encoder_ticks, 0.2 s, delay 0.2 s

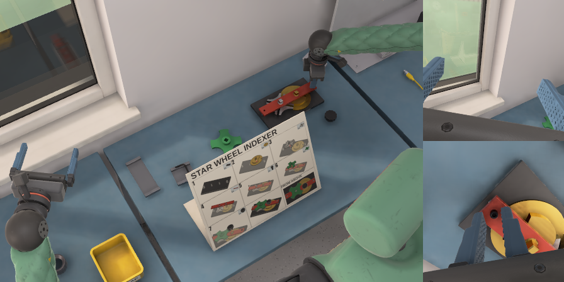R joints 101 57 -121 100 -88 67 164, 775 -407 63, 1 0 -100, -84 55 -1, 20. L joints 6 65 31 119 -78 49 -20, 661 534 537, 82 -57 -7, -57 -81 -10, 110. Torso joints 725. Base. Camera -133 554 1647, 47 -27 -84, -52 -85 -1
3198,2696,668,3181,1043,2807,3915,20,2113,2787,2402,3402,1158,2605,1817,110,725,0,0,2048

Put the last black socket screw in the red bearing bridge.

3200,2699,685,3169,1054,2825,3610,26,2113,2787,2402,3402,1157,2604,1816,110,726,0,0,2048
